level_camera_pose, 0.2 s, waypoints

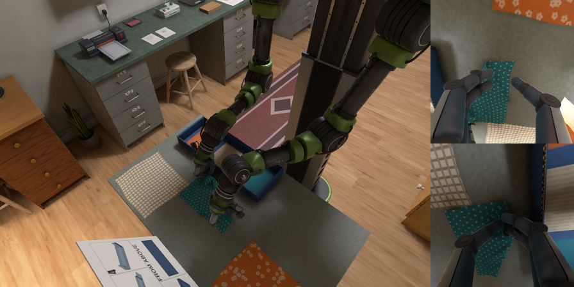R -103 907 595, -5 100 -4, 75 7 66, 0, tips 0 -8 145, 12 7 146, -12 10 147. L -30 874 388, -1 100 0, -69 -1 -72, 30, tips 0 24 146, 12 -23 147, -12 -23 147. Base. Camera 950, -5 77 64, 100 7 0
R474727399495600496575507566000t500500500i500500500m500500500 L493718347499600500431499428030t500500500i500500500m500500500 B500500500

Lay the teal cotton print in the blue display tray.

R474727399494600495575507566027t500484501i500515500m500513500 L493718347498600499431498428030i500501501
